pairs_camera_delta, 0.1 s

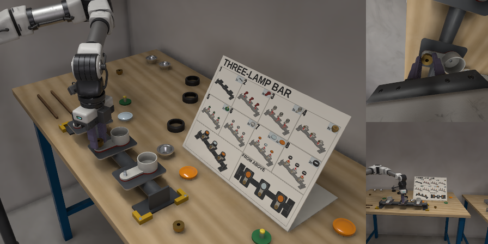R -235 53 1077, 0 84 54, 47 -47 74, 27. Base. Camera 711, -1 -84 -54

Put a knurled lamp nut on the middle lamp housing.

position x=+0 y=-1 z=+1 rotation rx=+0.0 ry=+24.0 rz=+15.4 grip=-27 | base forward=+0 left=+0 turn_left=+0.0
